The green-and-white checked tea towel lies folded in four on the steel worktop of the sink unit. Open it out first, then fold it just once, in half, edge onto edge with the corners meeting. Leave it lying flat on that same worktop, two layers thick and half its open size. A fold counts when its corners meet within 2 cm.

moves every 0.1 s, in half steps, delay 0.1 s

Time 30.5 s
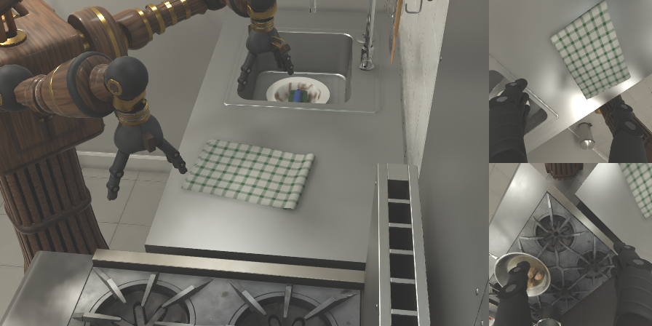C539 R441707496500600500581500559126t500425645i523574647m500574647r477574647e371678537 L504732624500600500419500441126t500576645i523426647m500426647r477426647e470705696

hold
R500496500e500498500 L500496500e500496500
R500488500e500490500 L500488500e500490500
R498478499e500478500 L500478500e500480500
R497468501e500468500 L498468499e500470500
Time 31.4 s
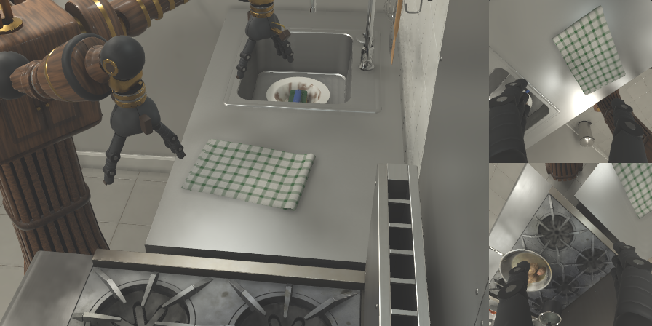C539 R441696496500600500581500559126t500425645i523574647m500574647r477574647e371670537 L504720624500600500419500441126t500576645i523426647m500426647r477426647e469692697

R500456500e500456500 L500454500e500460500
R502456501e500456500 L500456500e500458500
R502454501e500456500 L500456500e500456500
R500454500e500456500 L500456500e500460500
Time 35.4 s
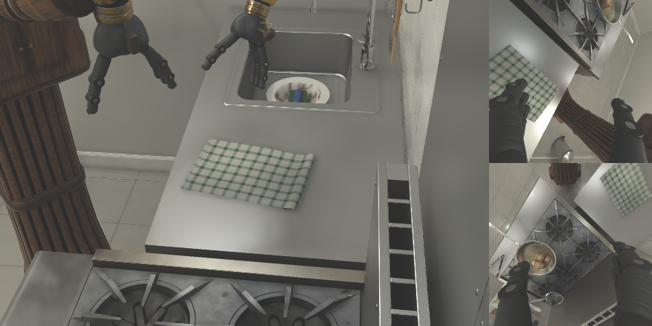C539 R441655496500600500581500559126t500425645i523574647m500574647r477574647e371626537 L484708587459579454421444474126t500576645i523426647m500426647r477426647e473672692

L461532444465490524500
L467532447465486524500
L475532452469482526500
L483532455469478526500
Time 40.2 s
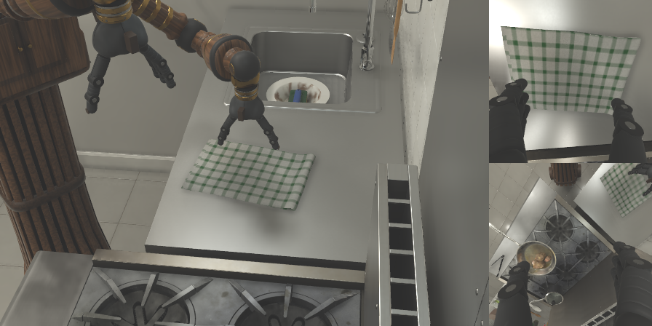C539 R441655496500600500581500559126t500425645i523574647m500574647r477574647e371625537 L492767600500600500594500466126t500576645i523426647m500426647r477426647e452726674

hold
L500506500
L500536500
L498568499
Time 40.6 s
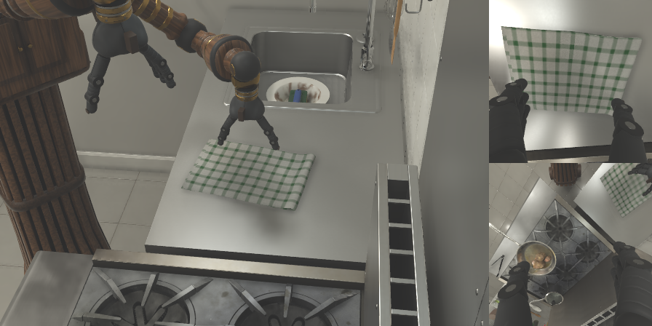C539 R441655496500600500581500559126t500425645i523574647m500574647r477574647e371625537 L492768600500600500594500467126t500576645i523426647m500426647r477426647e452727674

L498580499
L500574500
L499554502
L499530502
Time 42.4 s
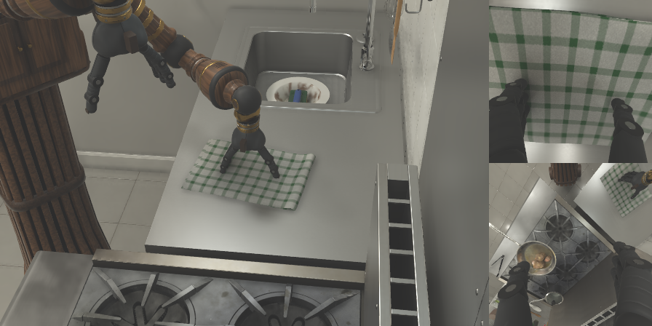C539 R441655496500600500581500559126t500425645i523574647m500574647r477574647e371625537 L492792600500600500594500467126t500576645i523426646m500426646r477426646e442736669

hold
L496504492500484500500
L493504483500470500500
L492504480500466500500
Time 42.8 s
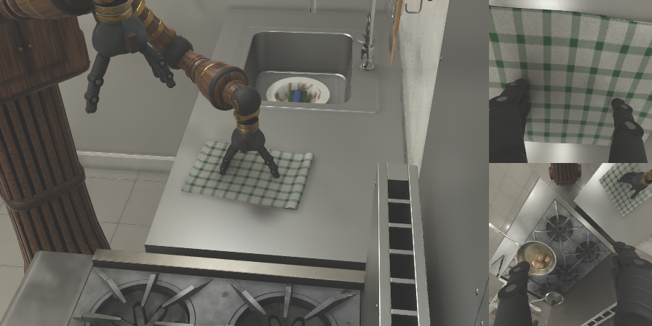C539 R441655497500600500581500559126t500425645i523574647m500574647r477574647e371625537 L492792598500600500597500474126t500576645i523426646m500426646r477426646e441737668

L492504480500464500500
L493504481500462500500
L493504481500464500500
L492504480500464500500
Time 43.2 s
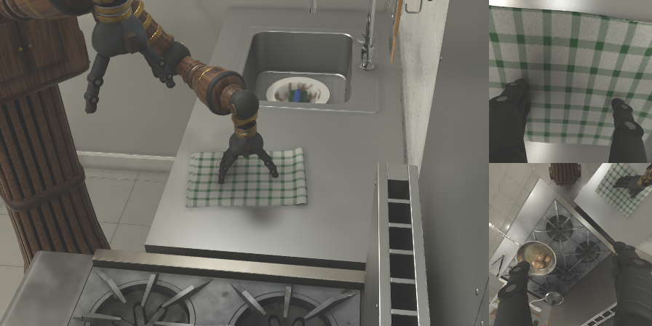C539 R441655496500600500581500559126t500425645i523574647m500574647r477574647e371625537 L490792594500600500600500501126t500576645i523426646m500426646r477426646e440739664

L492504480500464500500
L492504480500464500500i500501500r500501500
L492504480500464500500m500501500
L492504480500464500500
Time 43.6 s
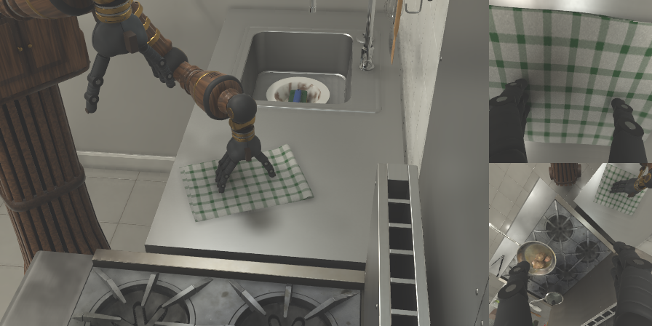C539 R441655496500600500581500559126t500425645i523574647m500574647r477574647e371625537 L489792590500600500596500527126t500576645i523426647m500426647r477426646e438741659

L492504480502464501500
L493504481502464501500t500499501
L492504480500464500500t500498501
L492504480500462500500r500500501
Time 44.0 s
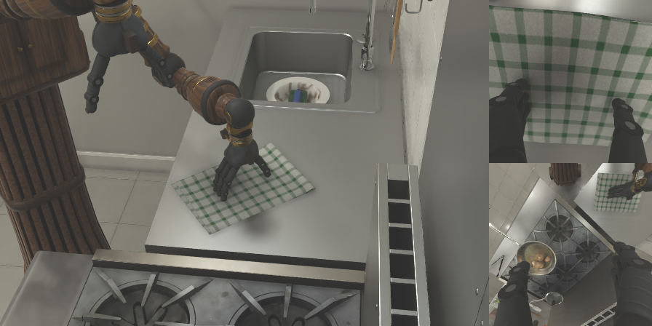C539 R441655496500600500581500559126t500425645i523574647m500574647r477574647e371625537 L487792585500600500586500551126t500577645i523427646m500427646r477427646e436742654

L492504480500462500500i500499501
L493504481500464500500m500499501
L492504480500464500500
L492506480500464500500
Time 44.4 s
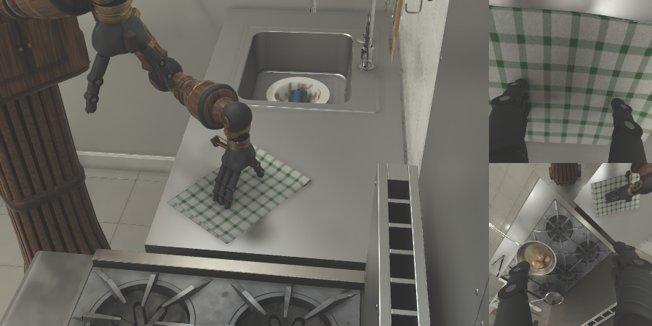C539 R441655496500600500581500559126t500425645i523574647m500574647r477574647e371625537 L485792581500600500569500573126t500576645i523426647m500425647r477426647e434743649

L493506481500464500500i500500499
L492506480502464501500m500501500
L492506480502464501500r500500499
L492506480500464500500t500499500m500500499
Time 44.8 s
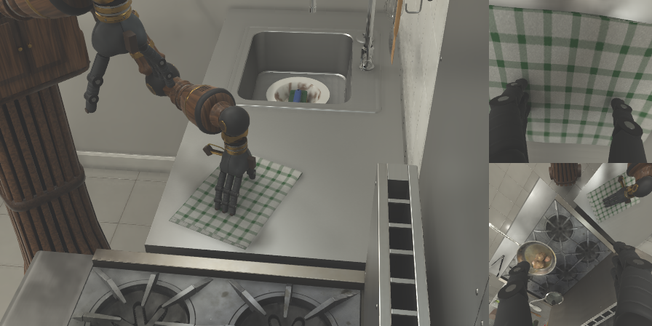C539 R441655497500600500581500559126t500425645i523574647m500574647r477574647e371625537 L484792576500600500547500588126t500575645i523426647m500426647r477426647e432744644

L492506480500464500500
L493504481502464501500
L493504481502466501500i500499500
L495504488500478500500
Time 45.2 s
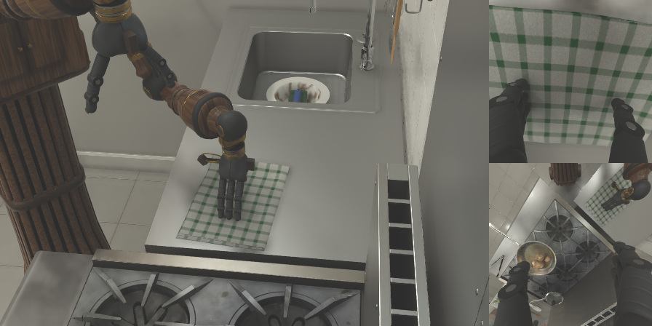C539 R441655497500600500581500559126t500425645i523574647m500574647r477574647e371625537 L482792572500600500522500598126t500576645i523426646m500426646r477426646e431745640

L497502497m500501500
L497488501
L499470502
L499446502497502495500
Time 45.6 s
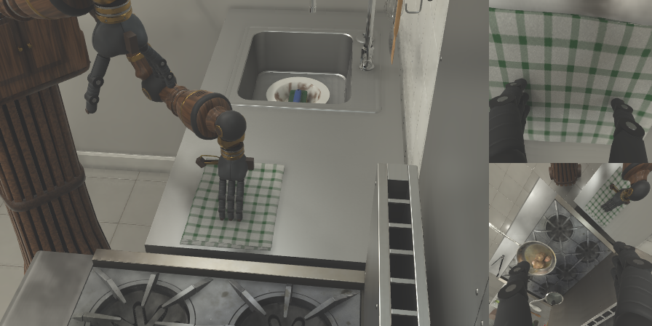C539 R441655496500600500581500559126t500425645i523574647m500574647r477574647e371625537 L482791571500600500516500599126t500575645i523425647m500427646r477426646e430745638

L499434502494506492500t500501500i500501500
L499456502496504494500
L497484501
hold
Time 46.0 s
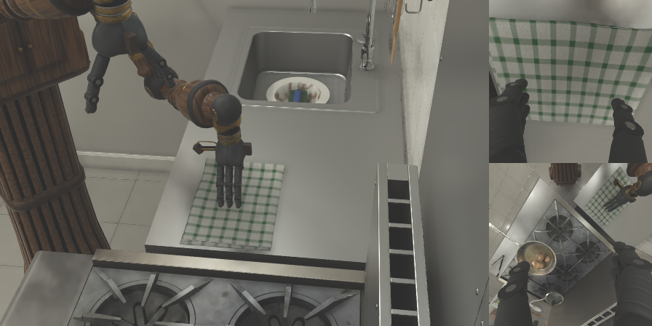C539 R441655496500600500581500559126t500425645i523574647m500574647r477574647e371625537 L482780571504600497518503598126t500576645i523426647m500427646r477426646e432744641

hold
Li500499500
L500500500i500495498r500495499
Li500485493r500486494
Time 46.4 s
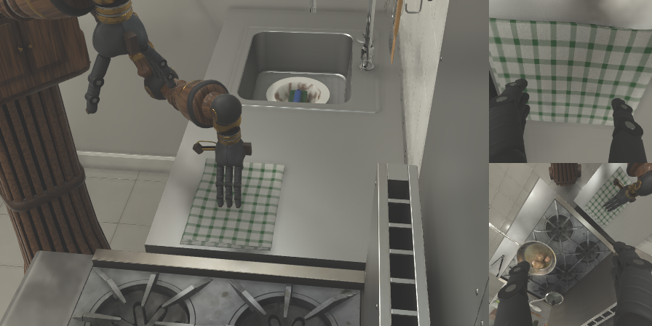C539 R441655496500600500581500559126t500425645i523574647m500574647r477574647e371625537 L482780571504600497518502598126t500576645i523426646m500427646r477426646e432744640

Li500480489r500481490
Li500481488r500483490
Li500485489r500487491
Li500489492r500490492
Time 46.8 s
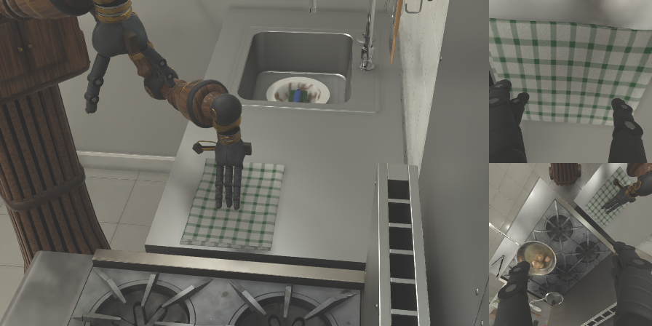C539 R441655496500600500581500559126t500425645i523574647m500574647r477574647e371625537 L482780571504600497518503598126t500576645i523406636m500427646r477406636e432744640

hold
hold
L504498487500484500500t500495500m500505500r500495496
L511498472499468502500t500488500m500513500
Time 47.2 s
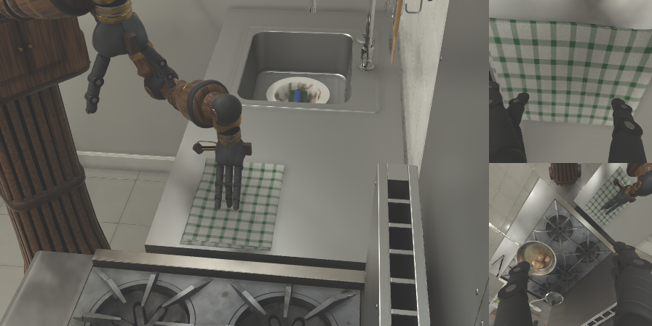C539 R441655496500600500581500559126t500425645i523574647m500574647r477574647e371625537 L482780571504600497517502599126t500576645i523397629m500427646r477402633e432744640

L513498466499462504500
L513498466499462502500t500490500m500512500
L513498466499464502500t500492500m500512500
L514498469499464502500t500493500m500512500
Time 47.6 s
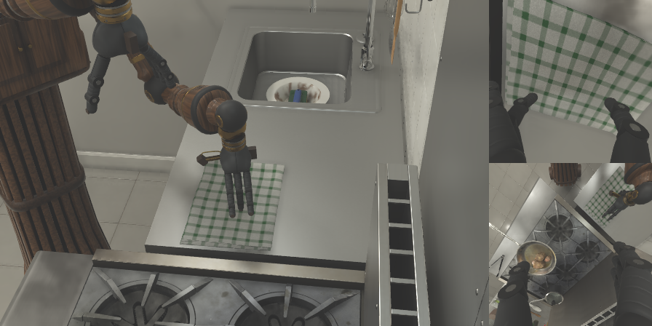C539 R441655496500600500581500559126t500425645i523574647m500574647r477574647e371625537 L485780563502600497488503599104t500563645i523397629m500441647r477398629e433743632

L512498468499464502500t500493499m500512500
L510498468499464502500t500493499m500512500
L513496466501464503500t500493499m500512500
L515498467501464503500t500492500m500512500
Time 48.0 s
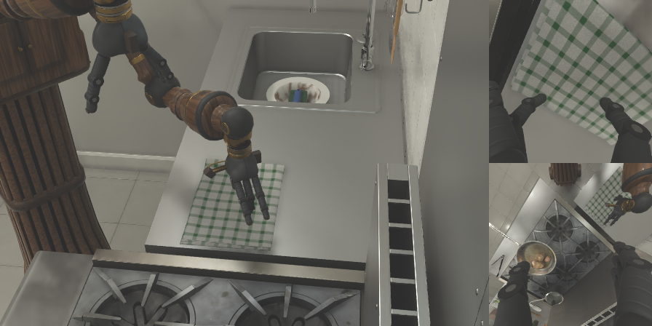C539 R441655496500600500581500559126t500425645i523574647m500574647r477574647e371625537 L488780556501600498461502592082t500556645i523397629m500456647r477397629e434740624

L513498466502464501500t500491500m500512500
L512498468502466501500t500490500m500512500
L512496468499466502500t500490500m500512500
L512498468499466502500t500490500m500505500
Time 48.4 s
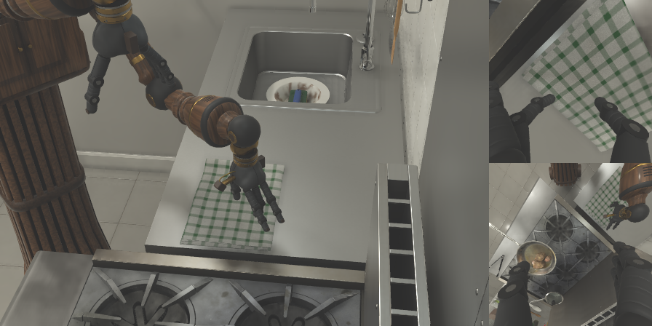C539 R441655496500600500581500559126t500425645i523574647m500574647r477574647e371625537 L491780549500600500437500578059t500546645i523397629m500470647r477397629e437735615

L512498468502466501500t500490500m500505500
L512498468502466501500t500488500m500504500
L513496466500466500500t500488500
L510498468500466500500t500488500m500502500
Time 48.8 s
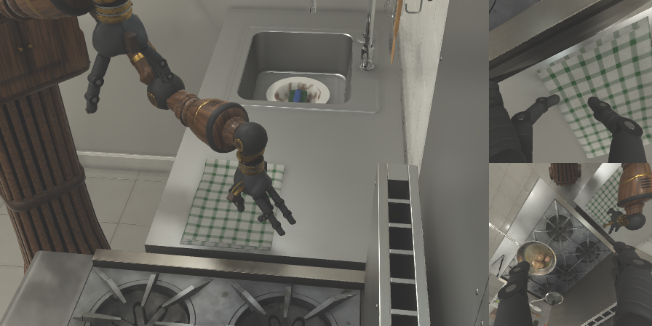C539 R441655496500600500581500559126t500425645i523574647m500574647r477574647e371625537 L494780541498600501419498559041t500535645i523397629m500476647r477397629e439730607

L510498468500468500500t500497499i500501501m500506498r500501500
L512498470501470498500t500489497i500504503m500519494r500503502
L511498472499470497500t500498499i500501500m500502499r500500499
L510504476498470499500t500490498i500502502m500509497r500502502
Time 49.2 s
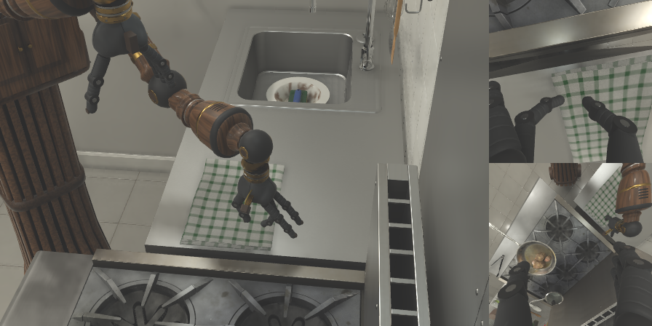C539 R441655496500600500581500559126t500425645i523574647m500574647r477574647e371625537 L496779534498600501407498537021t500526644i523400631m500487644r477400631e442723600

L509518478501470498500t500500501i500497498m500489503r500498499
L506528481501472498500
L501520490499484497500
L501506498t500501501
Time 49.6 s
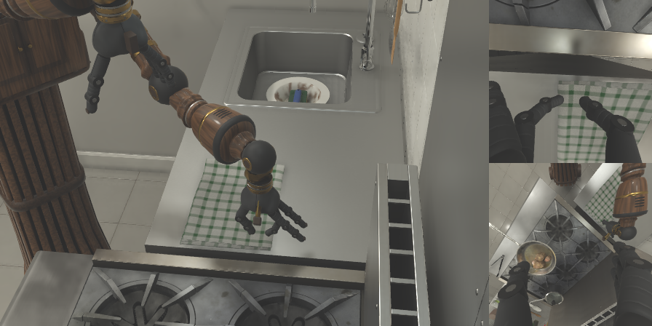C539 R441655496500600500581500559126t500425645i523574647m500574647r477574647e371625537 L498784530499600501401499516025t500523644i523398629m500480646r477397629e443717595

hold
hold
hold
hold
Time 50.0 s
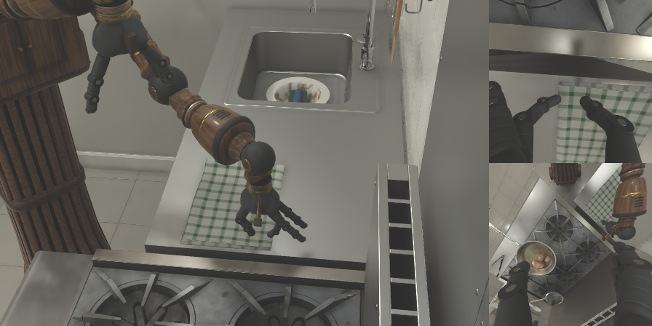C539 R441655496500600500581500559126t500425645i523574647m500574647r477574647e371625537 L498784530500600500401500516029t500524645i523398630m500478646r477398629e443718595

L499518497
L497536495
L497534497
L500522500
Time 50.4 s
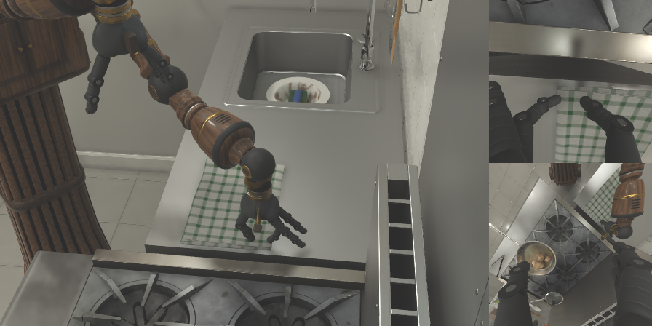C539 R441655496500600500581500559126t500425645i523574647m500574647r477574647e371625537 L498789529500600500401500516029t500524645i523398630m500478646r477398629e443716594

L500516500
L500516500
hold
hold
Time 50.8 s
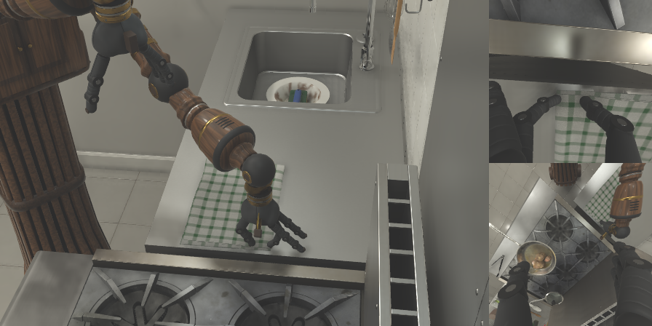C539 R441655497500600500581500559126t500425645i523574647m500574647r477574647e371625537 L498792529500600500401500516028t500524645i523398630m500478646r477398629e444714593

L499510502
hold
Lt500501501
Lt500497500m500503500
Lt500496500m500504500
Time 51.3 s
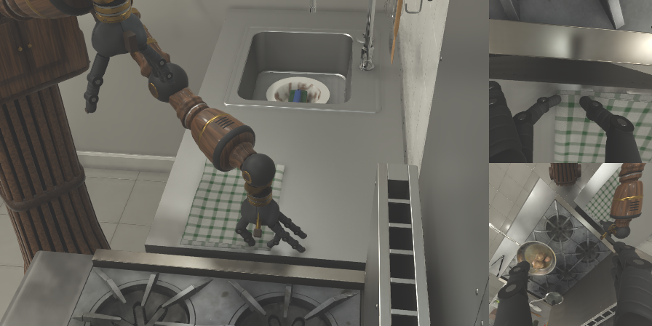C539 R441655497500600500581500559126t500425645i523574647m500574647r477574647e371625537 L498792529500600500401500516028t500523645i523398630m500478646r477398629e444714593

hold
Lt500496500m500504500
Lt500496500m500504500
Lm500504500
R503500499 Lt500496500m500505500
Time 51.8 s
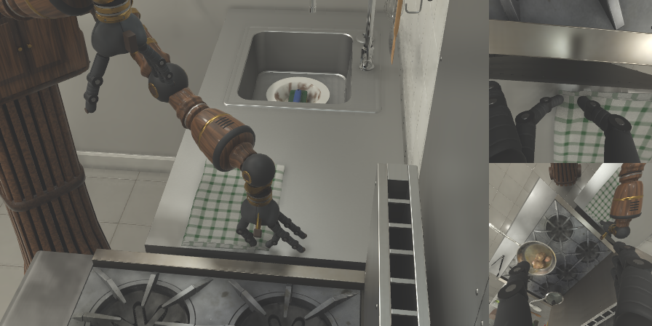C539 R441655497500600500581500559126t500425645i523574647m500574647r477574647e371625537 L498792529500600500401500516020t500520644i523398630m500482647r477398629e444714593

Lt500501501m500505500
Lm500505500
Lm500506499
Lt500501500m500507499
hold
Lm500507499
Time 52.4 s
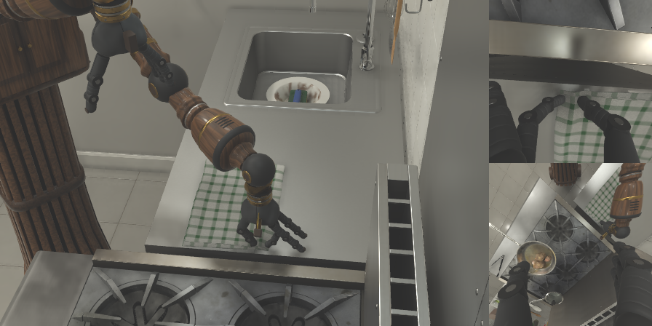C539 R441655497500600500581500559126t500425645i523574647m500574647r477574647e371626537 L498792529500600500401500516018t500520645i523398630m500485647r477398629e444714593

Lt500497500m500506498
Lt500493498i500502502m500511495r500502502
L497510503t500488496i500506505m500517492r500506505
Li500508507r500508506
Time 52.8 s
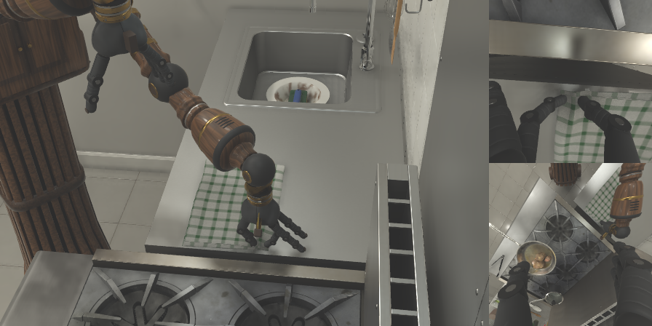C539 R441655497500600500581500559126t500425645i523574647m500574647r477574647e371626537 L498792529500600500401500516014t500520645i523398630m500488646r477398630e444714593

Li500507506r500507506
Li500506505r500506505
Li500506504r500507504
hold
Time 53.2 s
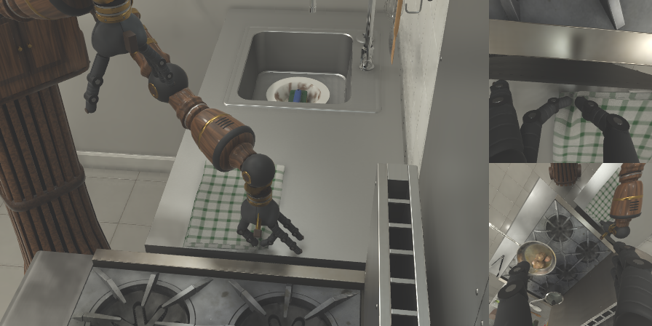C539 R441655496500600500581500559126t500425645i523574647m500574647r477574647e371626537 L498792529500600500401500516004t500516643i523406637m500494644r477406636e444714593

L499504502i500503502
L499490502503500503500i500504503
L501472503504500506500i500505503
L504454508508498507500i500502501
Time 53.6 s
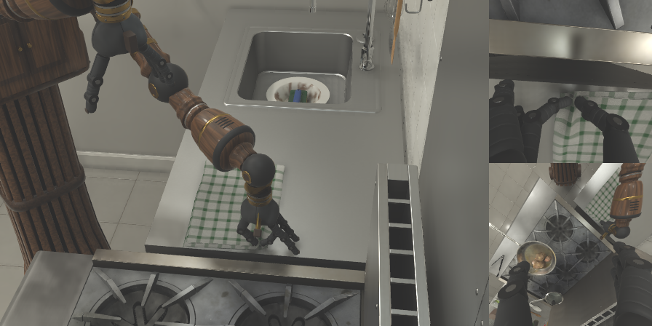C539 R441655496500600500581500559126t500425645i523574647m500574647r477574647e371626537 L498791529499600501401499516002t500515643i523411640m500495643r477416643e444714592

L502446513510498507500t500494498i500499499m500508497
L501462511507500504500i500501500
L499486504i500503501
Lt500493498i500504502m500508496
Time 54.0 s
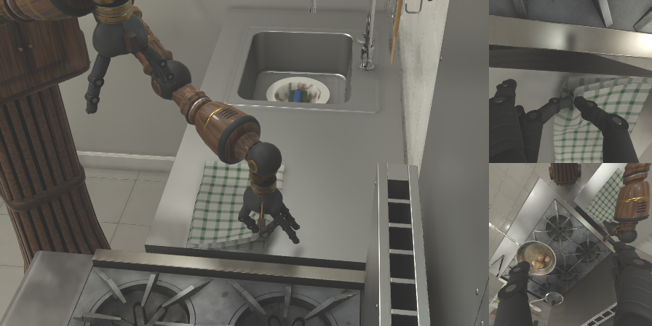C539 R441655496500600500581500559126t500425645i523574647m500574647r477574647e371626537 L498782531494600506401494515001t500514643i523413641m500496643r477416643e446711592

Li500504502m500509496
Li500505502
hold
Lt500492497i500503501
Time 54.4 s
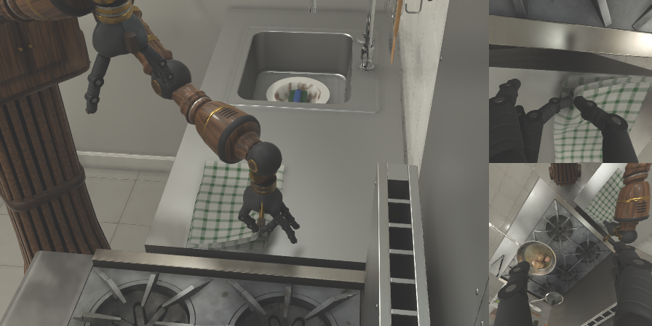C539 R441655496500600500581500559126t500425645i523574647m500574647r477574647e371626537 L498782531494600507401493515000t500514643i523420644m500496644r477416643e446711591

Li500502501
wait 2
L497518495495500496500
L497534491490500493500
L496536492492500493500m500510496
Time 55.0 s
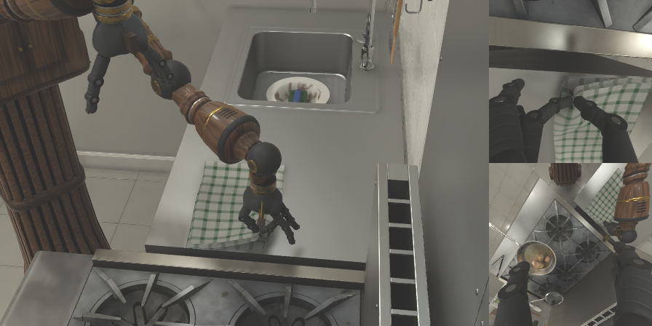C539 R441655496500600500581500559126t500425645i523574647m500574647r477574647e371626537 L498784530495600505401495515000t500514643i523423645m500496644r477416643e446712592

L499532496494500494500
L498528499
L497524501
hold
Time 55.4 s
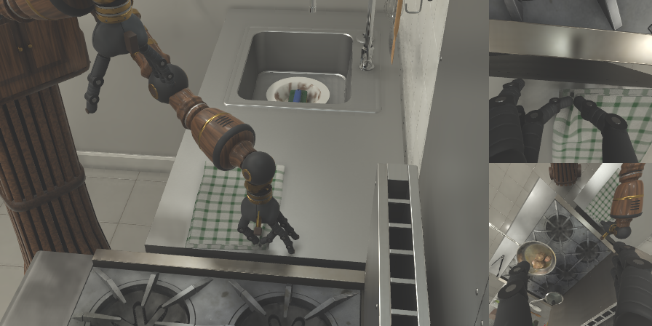C539 R441655496500600500581500559126t500425645i523574647m500574647r477574647e371626537 L498791529500600500401500515000t500514643i523423645m500496644r477416643e444715593

L499510504
hold
hold
hold
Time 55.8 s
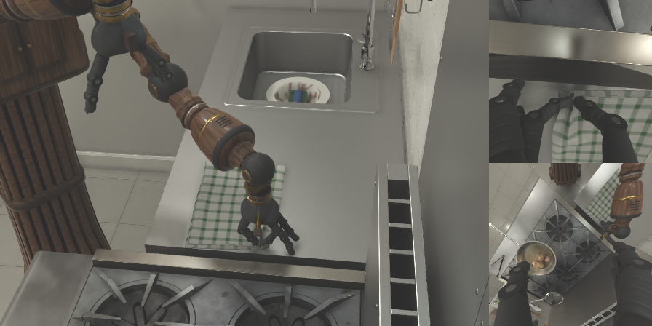C539 R441655496500600500581500559126t500425645i523574647m500574647r477574647e371626537 L498791529500600500401500515000t500514643i523423645m500496644r477416643e444714593

Lr500497498
Lt500496499i500494497m500504498r500493496
Lt500504501i500484491m500492501r500485490
Lt500510502i500483490m500483503r500480485
Lt500511502i500486491m500481503r500485488
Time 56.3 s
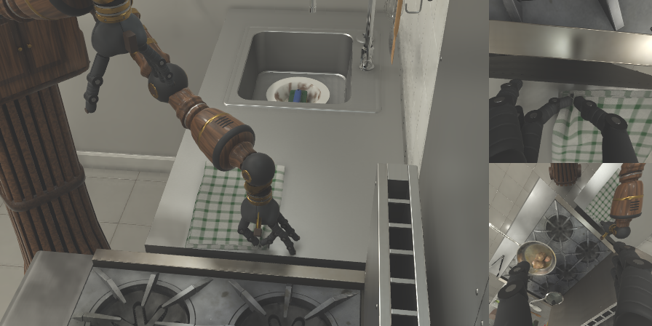C539 R441655496500600500581500559126t500425645i523574647m500574647r477574647e371626537 L498791529500600500401500515001t500514643i523417643m500495644r477413641e444714593

Lt500511501i500488491m500481503
L499504502t500509501i500491493m500486502
Lt500508501m500489501
Lt500507501
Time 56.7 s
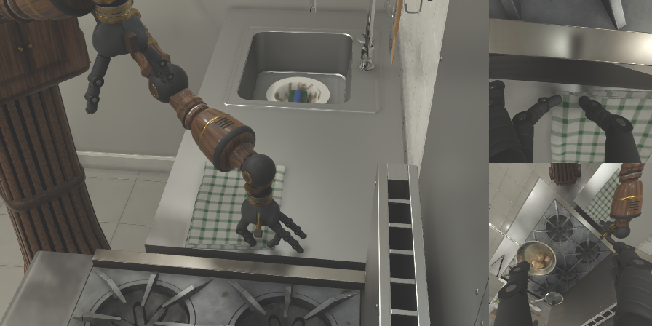C539 R441655496500600500581500559126t500425645i523574647m500574647r477574647e371626537 L498792529500600500401500515027t500522644i523401632m500478646r477398630e444714593

Lt500507501
Lt500499500m500502500
Lt500494499i500504503m500512498r500504504
Lt500489497i500506505m500518495r500506505
